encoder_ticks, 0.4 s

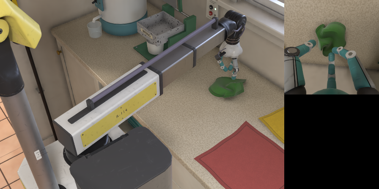R joints 80 161 161 1 -90 -59, 181 -752 1020, 2 0 -100, 93 -36 2, 34, tips 0 -54 147, 9 5 147, -9 5 147. Torso joints 786. Camera -737 270 2114, 63 -39 -67, -57 -82 -6
2963,161,161,2058,1028,1373,34,0,-54,147,9,5,147,-9,5,147,786

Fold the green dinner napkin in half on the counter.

2967,170,170,2058,1028,1369,33,0,-55,147,9,5,147,-9,6,147,786
